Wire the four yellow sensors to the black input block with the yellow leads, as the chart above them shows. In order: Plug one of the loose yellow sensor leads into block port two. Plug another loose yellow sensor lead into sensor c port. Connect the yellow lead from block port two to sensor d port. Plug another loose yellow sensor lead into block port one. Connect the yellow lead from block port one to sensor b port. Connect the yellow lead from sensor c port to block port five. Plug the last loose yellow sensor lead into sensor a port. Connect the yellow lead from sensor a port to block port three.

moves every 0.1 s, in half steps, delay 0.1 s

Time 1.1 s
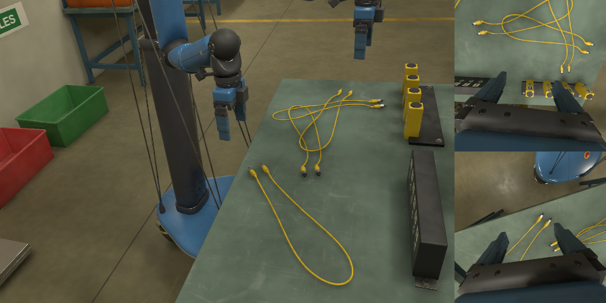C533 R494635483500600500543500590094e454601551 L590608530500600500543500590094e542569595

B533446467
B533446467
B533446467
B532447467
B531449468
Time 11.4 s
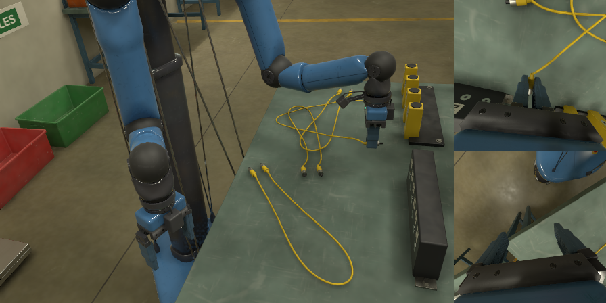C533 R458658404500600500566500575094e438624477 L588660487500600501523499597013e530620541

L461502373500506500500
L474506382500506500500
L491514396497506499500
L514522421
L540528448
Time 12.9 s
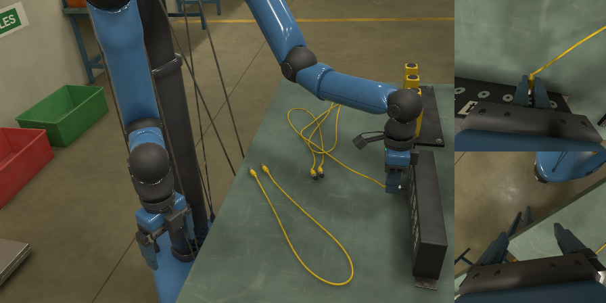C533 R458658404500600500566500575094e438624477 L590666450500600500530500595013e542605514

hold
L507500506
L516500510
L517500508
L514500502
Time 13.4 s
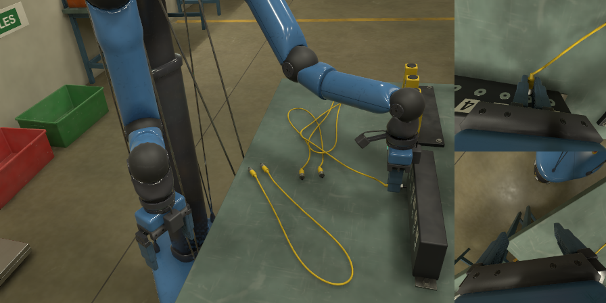C533 R458658404500600500566500575094e438624477 L592666451500600500530500595013e543605514

L513500499
L512500497
L507500501
L504502505
L503504503
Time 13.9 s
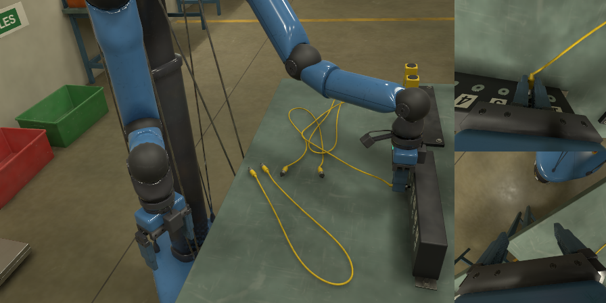C533 R458658404500600500566500575094e438624477 L595667451500600500530500595013e545603513

L501506497
L502504495
L502500495
L502496499
L503494503
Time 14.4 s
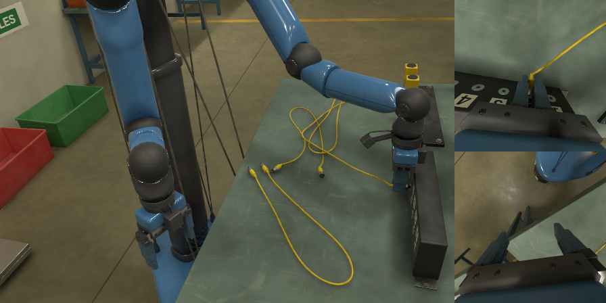C533 R458658404500600500566500575094e438624477 L595667451500600500530500595013e545603513

L507498501
L510500498
L518500496
L523500494
L525500493
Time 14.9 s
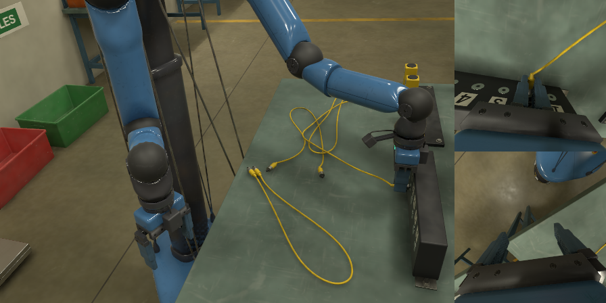C533 R457658404500600500566500575094e438624477 L596666450499600501530500595013e546601512

hold
L507500497
L498500501
L496500502
L496500502
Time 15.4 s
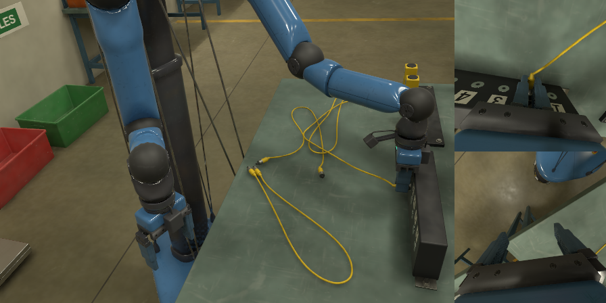C533 R458658404500600500566500575094e438624477 L596667450500600500530500595013e546602512

hold
hold
hold
hold
hold
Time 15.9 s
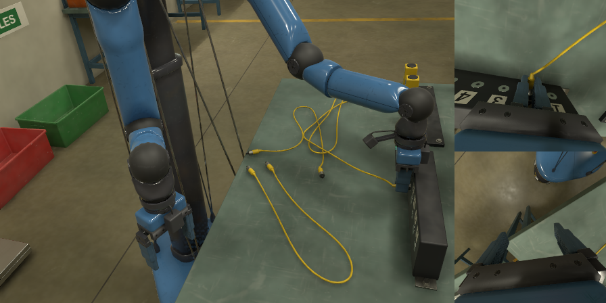C533 R458658404500600500566500575094e438624477 L596667450500600500530500595013e546602512

hold
L496500502500500500519
hold
hold
hold
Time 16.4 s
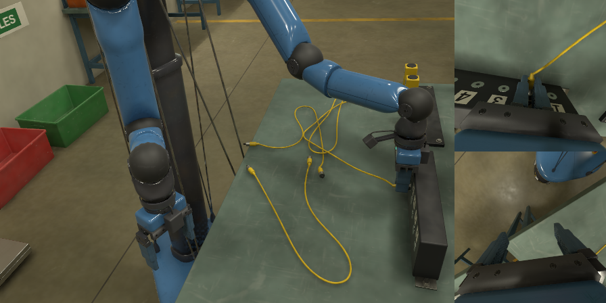C533 R458658404500600500566500575094e438624477 L596667450501600500530500595013e546602513

hold
hold
hold
hold
L500498500
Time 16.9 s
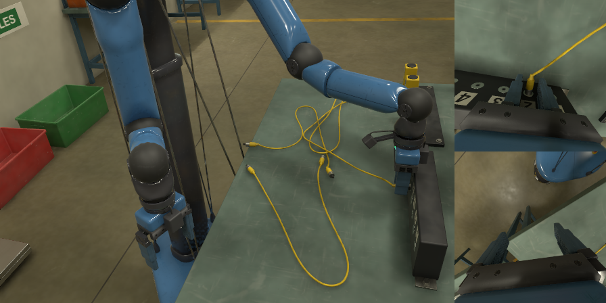C533 R458658404500600500566500575094e438624477 L596667450500600500530500595032e546602513

L500486500
L496472502
L481468507
L467472515500498500500
L461484529
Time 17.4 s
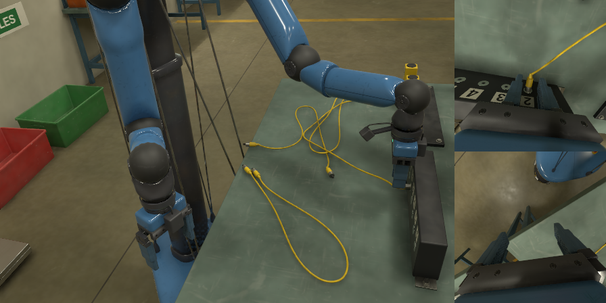C533 R458658404500600500566500575094e438624477 L593661451500600500530500595032e544604514

L462496546500496500500
L483502572501494502500
L510502597501494502500
L527502611500492500500
L532502615500490500500
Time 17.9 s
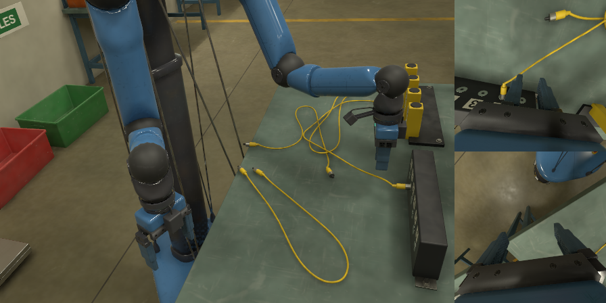C533 R458658404500600500566500575094e438624477 L590660474500600499524500597032e536615531

L532500617503490501500
L533500619503490501500
L535502618502488499500
L534500621502488499500
L533498619500488500500
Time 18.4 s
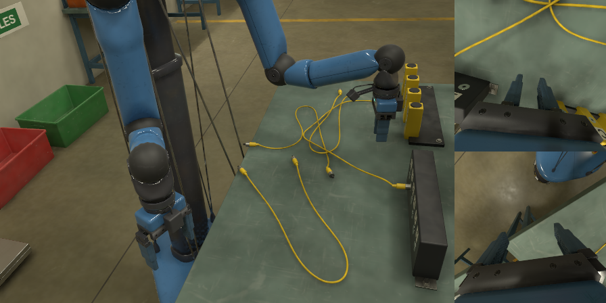C533 R458658404500600500566500575094e438624477 L599660503500600500515500599032e533619543

L532498617500488500500
L532500617502488499500
L534502616502488499500
L534502616503488501500
L535500618503488501500
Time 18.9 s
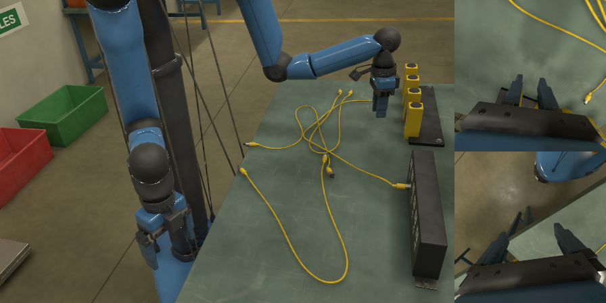C533 R458658404500600500566500575094e438624477 L608660536500600499503501600032e532621553

L535498618502490499500
L536496620502490499500
L532498617502492499500
L529500610502494499500
L524510590502494499500
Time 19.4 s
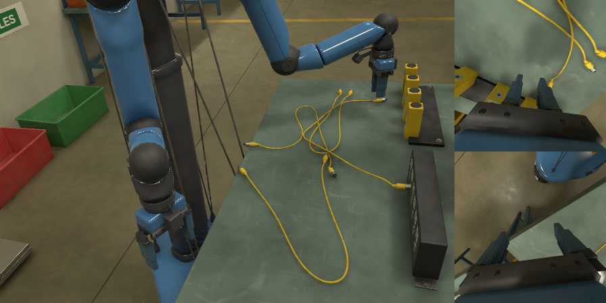C533 R458658404500600500566500575094e438624477 L617660571500600500494500600032e540618562

L520520568500496500500
L515524542500498500500
L509522520502498499500
L503516507
hold
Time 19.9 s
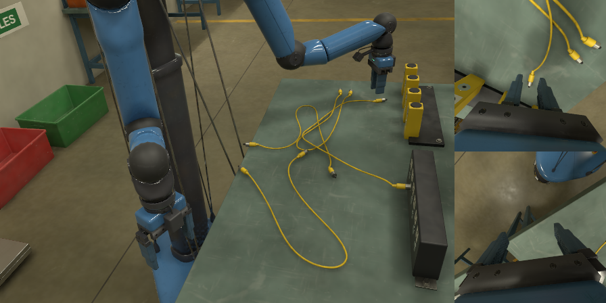C533 R458658404500600500566500575094e438624477 L621665582500600500491500600032e543617566

hold
hold
hold
hold
hold
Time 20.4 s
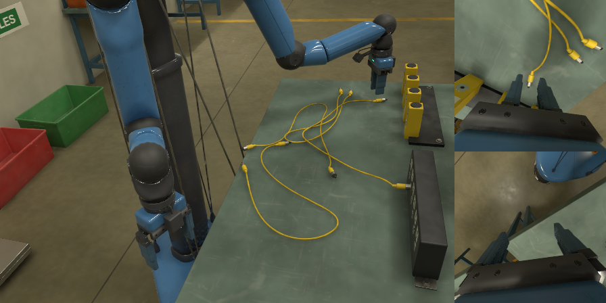C533 R458658404500600500566500575094e438624477 L621665582500600500491500600032e543617566

hold
hold
hold
hold
hold
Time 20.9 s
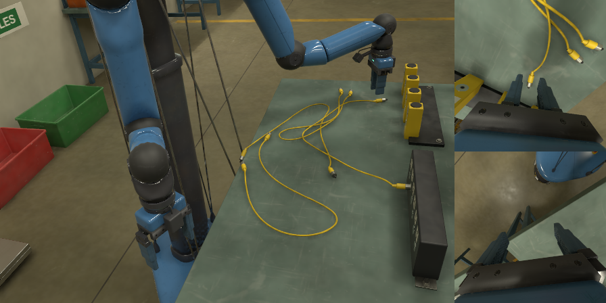C533 R458658404500600500566500575094e438624477 L621665582500600500491500600032e543617566

hold
hold
hold
hold
hold
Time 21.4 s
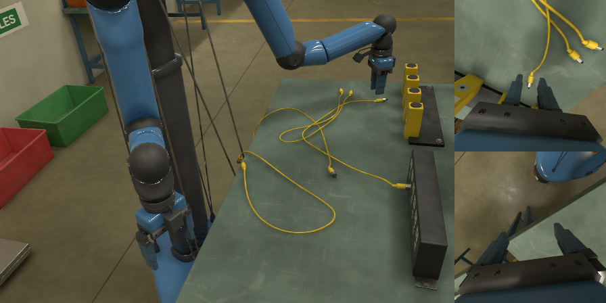C533 R458658404500600500566500575094e438624477 L621665582500600500491500600032e543617566

hold
hold
hold
hold
hold
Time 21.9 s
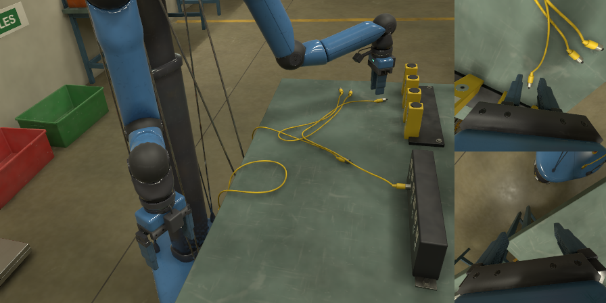C533 R458658404500600500566500575094e438624477 L621665582500600500491500600032e543617566

hold
hold
hold
hold
hold
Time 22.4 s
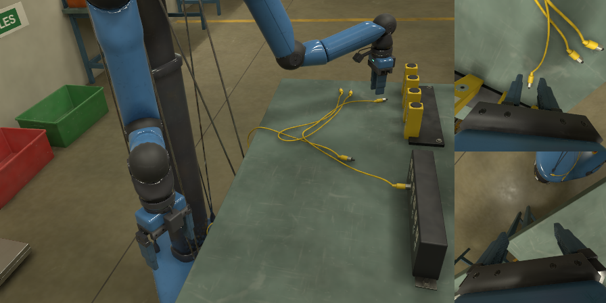C533 R458658404500600500566500575094e438624477 L621665582500600500491500600032e543617566

hold
hold
hold
hold
hold
